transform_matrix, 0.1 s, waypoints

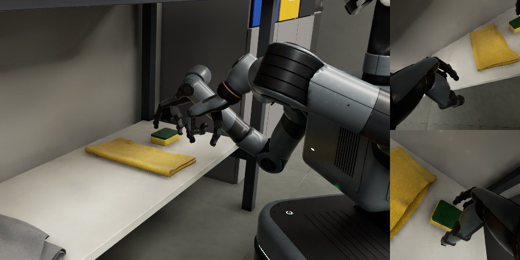R 351 -637 55, 0 0 -100, 58 -81 0, 57, tips 17 -4 124, 28 96 125, 6 43 75, -13 40 67. L 357 -245 157, 0 0 -100, -91 40 0, 24, tips 17 -18 124, 26 -74 125, 6 -44 75, -13 -40 67. Camera 706 784 568, -29 -90 -33, -96 29 5
right matrix: 0.812 0.584 0.001 0.351 0.584 -0.812 0.003 -0.637 0.003 -0.002 -1.000 0.055; gripper: 0.057; thumb: 0.017 -0.004 0.124; index: 0.028 0.096 0.125; middle: 0.006 0.043 0.075; ring: -0.013 0.040 0.067
left matrix: -0.404 -0.915 -0.004 0.357 -0.915 0.404 0.000 -0.245 0.001 0.004 -1.000 0.157; gripper: 0.024; thumb: 0.017 -0.018 0.124; index: 0.026 -0.074 0.125; middle: 0.006 -0.044 0.075; ring: -0.013 -0.040 0.067

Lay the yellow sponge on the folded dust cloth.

right matrix: 0.812 0.583 0.004 0.356 0.583 -0.812 0.007 -0.652 0.007 -0.003 -1.000 0.030; thumb: 0.017 -0.003 0.124; middle: 0.006 0.044 0.074
left matrix: -0.411 -0.912 -0.003 0.357 -0.912 0.411 0.000 -0.246 0.001 0.003 -1.000 0.157; gripper: 0.023; middle: 0.006 -0.043 0.075
